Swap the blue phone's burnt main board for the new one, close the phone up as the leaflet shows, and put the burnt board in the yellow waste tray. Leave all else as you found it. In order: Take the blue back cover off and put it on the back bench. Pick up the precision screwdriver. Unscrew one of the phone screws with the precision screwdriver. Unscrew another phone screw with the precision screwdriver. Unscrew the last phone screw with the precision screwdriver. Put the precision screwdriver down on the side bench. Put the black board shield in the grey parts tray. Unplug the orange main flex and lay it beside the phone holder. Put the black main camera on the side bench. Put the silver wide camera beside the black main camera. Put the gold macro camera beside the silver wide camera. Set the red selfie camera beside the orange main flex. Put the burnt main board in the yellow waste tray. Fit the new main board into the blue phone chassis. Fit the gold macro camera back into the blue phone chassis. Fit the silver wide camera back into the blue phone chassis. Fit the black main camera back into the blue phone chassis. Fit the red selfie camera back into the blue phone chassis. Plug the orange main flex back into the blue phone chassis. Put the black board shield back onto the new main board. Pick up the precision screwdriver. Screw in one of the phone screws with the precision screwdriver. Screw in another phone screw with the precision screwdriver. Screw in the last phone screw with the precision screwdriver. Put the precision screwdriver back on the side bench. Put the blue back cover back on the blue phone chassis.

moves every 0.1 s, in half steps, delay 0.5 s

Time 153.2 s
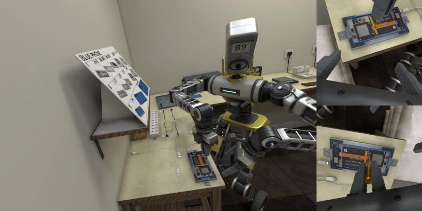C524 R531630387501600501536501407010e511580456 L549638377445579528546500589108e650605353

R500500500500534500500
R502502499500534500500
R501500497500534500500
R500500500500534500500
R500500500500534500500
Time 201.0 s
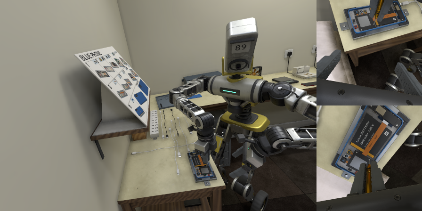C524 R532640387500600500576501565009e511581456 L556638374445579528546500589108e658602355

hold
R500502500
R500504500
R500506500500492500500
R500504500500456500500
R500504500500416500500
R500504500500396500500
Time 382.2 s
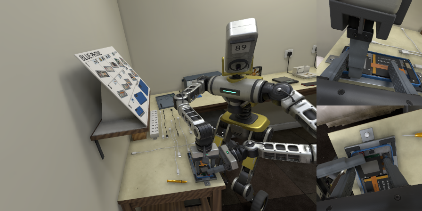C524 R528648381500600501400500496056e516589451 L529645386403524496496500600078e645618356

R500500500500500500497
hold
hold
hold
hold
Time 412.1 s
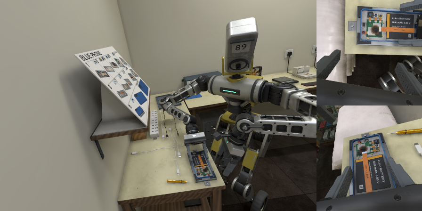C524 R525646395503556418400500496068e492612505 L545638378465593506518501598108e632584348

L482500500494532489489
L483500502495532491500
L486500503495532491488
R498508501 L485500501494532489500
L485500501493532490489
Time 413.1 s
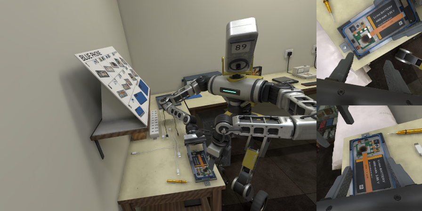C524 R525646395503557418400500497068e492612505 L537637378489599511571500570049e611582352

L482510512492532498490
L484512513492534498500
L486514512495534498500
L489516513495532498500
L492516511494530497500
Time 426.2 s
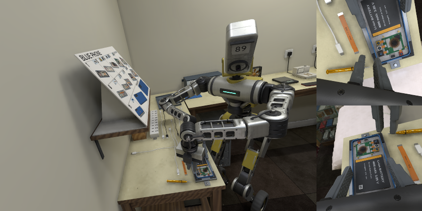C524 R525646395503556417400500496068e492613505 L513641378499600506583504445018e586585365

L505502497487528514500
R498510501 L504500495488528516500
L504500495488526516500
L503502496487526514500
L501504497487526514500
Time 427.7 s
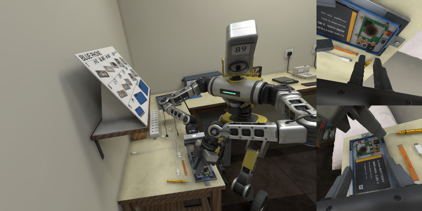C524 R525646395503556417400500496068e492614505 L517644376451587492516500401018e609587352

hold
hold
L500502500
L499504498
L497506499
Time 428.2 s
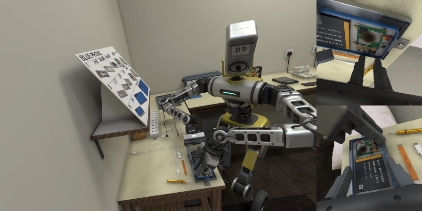C524 R525646395503557418400500497068e492614505 L516646378446584497505500400018e612589351

L497506499
L499504498
hold
hold
hold
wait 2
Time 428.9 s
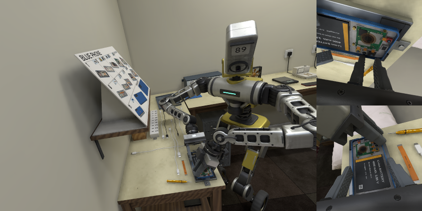C524 R525646395503557418400500497068e492614505 L516647377446584497505500400018e612590351

L502502499
hold
hold
L499504498
hold
L500502500
L500500500
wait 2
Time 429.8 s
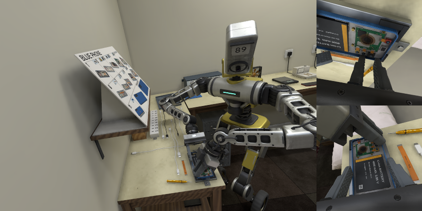C524 R525646395503557418400500497068e492614505 L516647377446584497505500400018e612590351

hold
hold
hold
L500500500500500500496
hold
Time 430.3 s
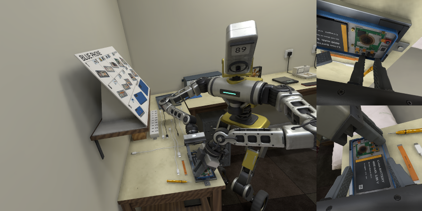C524 R525646395503557418400500497068e492614505 L516647377446584497505500400018e612590351

L500502500500500500492
hold
hold
hold
hold
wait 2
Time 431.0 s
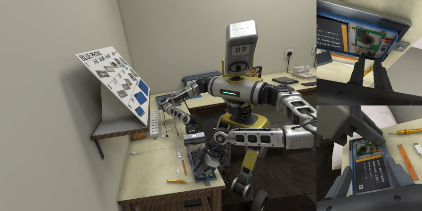C524 R525646395503557418400500497068e492614505 L516647377445584497505500400014e612590351

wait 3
L499500498
hold
L499498498
L500496500
L500496500
L499496498
hold
hold
L500500500
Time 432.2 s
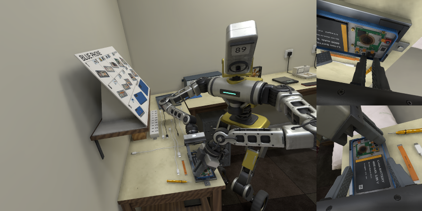C524 R525646395503557418400500497068e492614505 L516647377446584497505500400012e612590351

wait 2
L498492501
L492486502
L472482506
L450482508
L428488513
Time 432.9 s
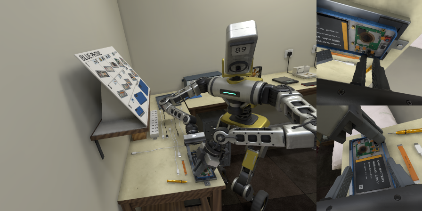C524 R525646395503557418400500497068e492614505 L516646377446584497505500400012e612590351

L414494517
L406502519
L406506519
L409510517
L415512516
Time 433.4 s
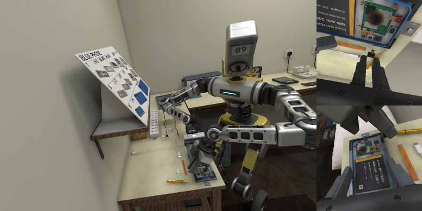C524 R525646395503557418400500497068e492614505 L506642379446584497505500400012e603588355

L433514511
L452516507
L465518503
L477520503
L488518502
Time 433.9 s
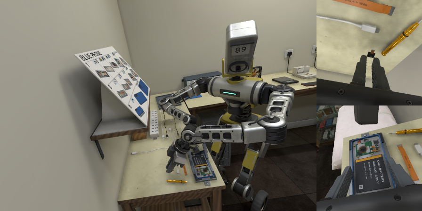C524 R525646395503557418400500497068e492614505 L479644384446584498505500400012e580592369

L494514501
L497510499
hold
hold
hold
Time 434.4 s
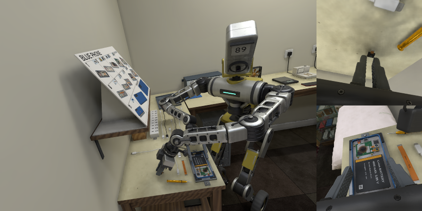C524 R525646395503557418400500497068e492614505 L472648385446584498505500400012e573595378

hold
L500502500
hold
L500504500
L500504500
L500504500
L498504501
L498504501
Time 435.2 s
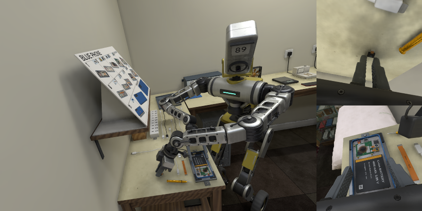C524 R525646395503557418400500497068e492614505 L472650385446584497505500400012e573596378

L500504500
L500506500
L500500500
hold
hold
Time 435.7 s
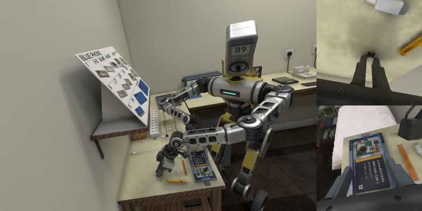C524 R525646395503557418400500497068e492614505 L472651385445584497505500400012e573597379

hold
hold
hold
L499500498500500500504
hold
L500502500
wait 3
L500492500500500500505
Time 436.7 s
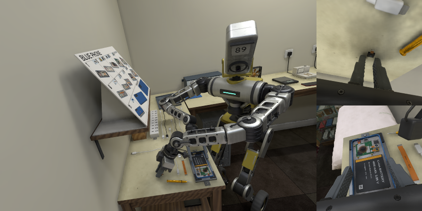C524 R525646395503557418400500497068e492614505 L472651385446584497505500400016e573597379

L504484500
L526476498
L553472492500500500497
L573478488
L586488488
L595492488
L597494487502500499496
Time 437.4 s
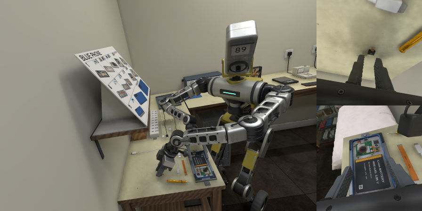C524 R525646395503557418400500497068e492614505 L476647385445584497505500400021e575595375

L591496488
L583498490e570488465
L567500494
L549504494499502498500
R498510501 L534512496
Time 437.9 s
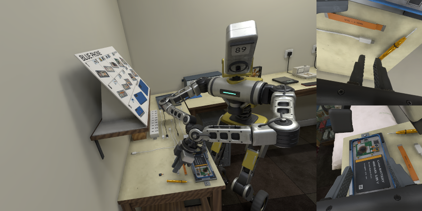C524 R525646395503557418400500497068e492614505 L500643382445583497505500400014e595591358

L523516497
L512516498
L504514500
hold
hold
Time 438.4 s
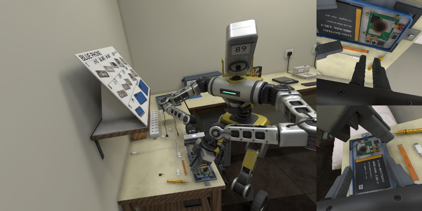C524 R525646395503557418400500496068e492613505 L515643380445584497504500400014e610590352

L500500500
hold
hold
L500502500
L500506500
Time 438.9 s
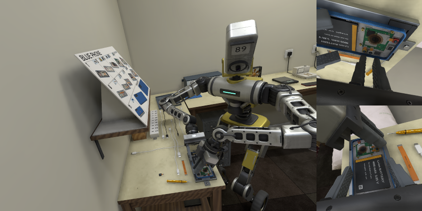C524 R525646395503556417400500496068e492613505 L516646380446584498504500400014e611591351

L500508500
L500506500
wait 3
L498500501
hold
L500502500
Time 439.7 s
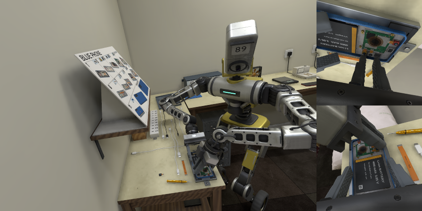C524 R525646395503556417400500496068e492613505 L517647380446584498504500400014e611591351

hold
L501502502
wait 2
L500504500
hold
L500500500
hold
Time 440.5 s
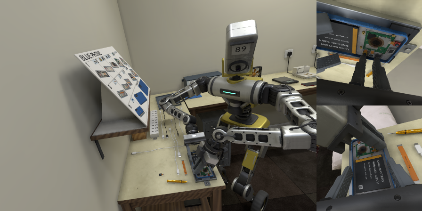C524 R525646395503556417400500496068e492613505 L517647381445584497504500400014e611592351

hold
hold
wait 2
L499500498500500500497
hold
hold
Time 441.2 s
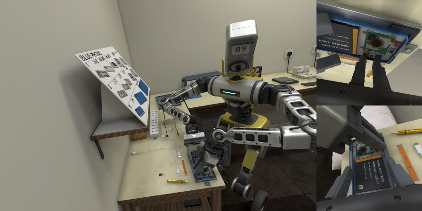C524 R525646395503556417400500496068e492613505 L517647381446584498504500400014e611592351

hold
hold
hold
hold
L500500500500500500503
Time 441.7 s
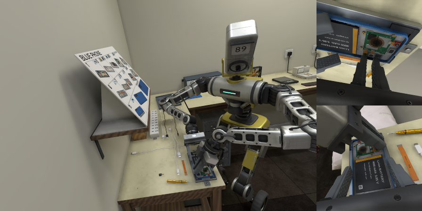C524 R525646395503556417400500496068e492613505 L517647381446584498504500400011e611592351

hold
L500502500500500500494
hold
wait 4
L500500500
L500498500
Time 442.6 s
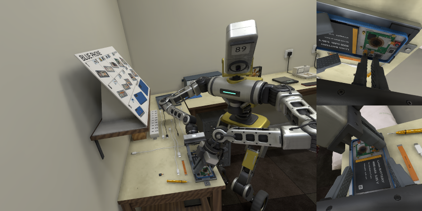C524 R525646395503556417400500496068e492613505 L517647381445584497504500400009e611592351

hold
hold
R501508502 L498496501
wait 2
R500510500 L499498498
L500500500
L500502500
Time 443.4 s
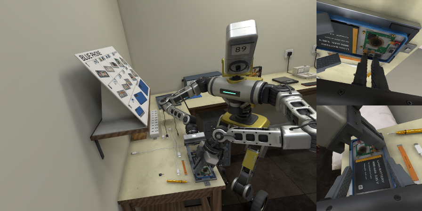C524 R525646395503557418400500497068e492613505 L517647381446584497504500400008e611591351

hold
hold
hold
L499500498500492500507
L499500498500484500500
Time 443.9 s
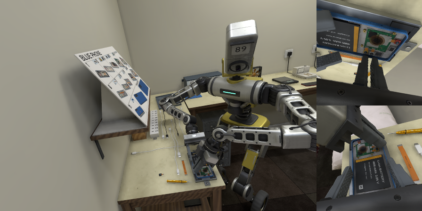C524 R525646395503556418400500497068e492614505 L517646381445584497504500400007e611591351

L500500500500482500500
L501500497500482500500
L501500497500482500500
L501502497500484500500
L501502497500490500500
hold
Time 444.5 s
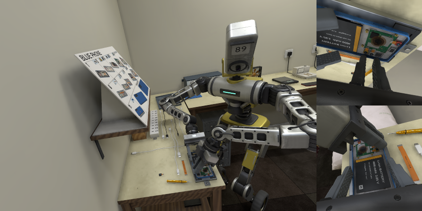C524 R525646395503556417400500497068e492614505 L517646381446584491515500401014e610591352

hold
hold
hold
L500502500
L500504500
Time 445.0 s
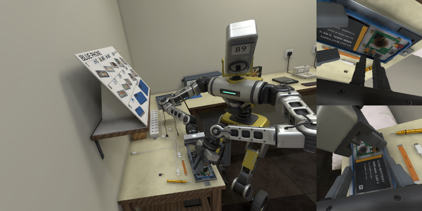C524 R525646395503556417400500497068e492614505 L517647380447584486525500403014e608592352

hold
hold
L500502500
L500504500
hold
L500504500
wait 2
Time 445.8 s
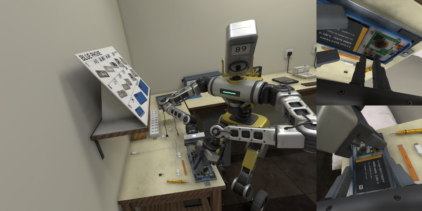C524 R525646395503556417400500497068e492614505 L517647380447584486525500403014e608592352

hold
hold
L499502498499500498497
hold
hold
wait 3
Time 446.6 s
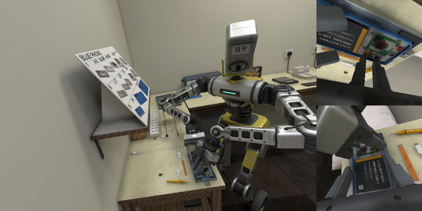C524 R525646395503556417400500497068e492614505 L517648380447584486525499403011e608592352

L500502500500500500503
hold
L500502500502500499495
hold
L499502498500500500500
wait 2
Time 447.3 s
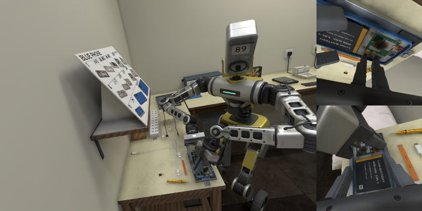C524 R525646395503556417400500496068e492614505 L517648380447584486525499403014e608592352

hold
hold
L500502500
hold
L500500500
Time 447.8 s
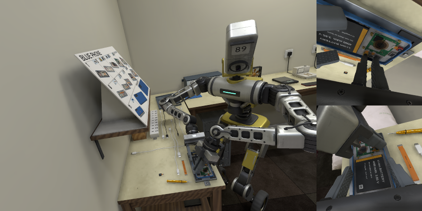C524 R525646395503556417400500497068e492614505 L517647380447584486525500403010e608592352

L500498500
hold
L500496500
R499508503
L500498500
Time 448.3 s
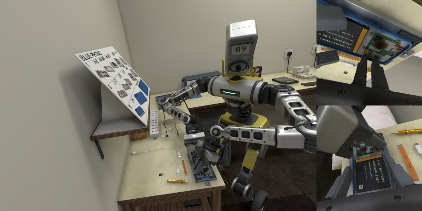C524 R525646395503556417400500496068e492614505 L517647380447584486525500403010e608592352

R498510501 L500498500
hold
L497498499
R501508502
L500500500
